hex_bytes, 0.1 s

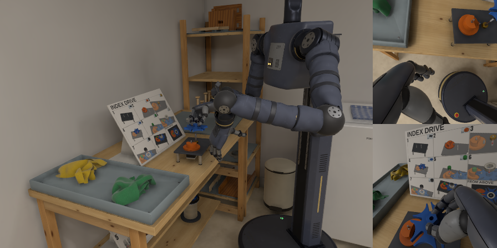R 28 383 1235, -29 64 -71, -93 -1 38, 7, tips 15 32 124, 15 63 125, 7 45 63, -10 42 56, -22 42 51. L 144 376 943, 60 64 47, 77 -63 -12, 96, tips 15 12 123, 21 -106 124, 4 -106 125, -13 -107 122, -28 -104 102. Base. Camera 1375, -1 30 96, 100 5 0

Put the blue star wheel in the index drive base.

8107F28438128007EFFFF800800800800800800800800800800800800800800800800800800800800800000800800800800800800800800800800800800800800800800800800
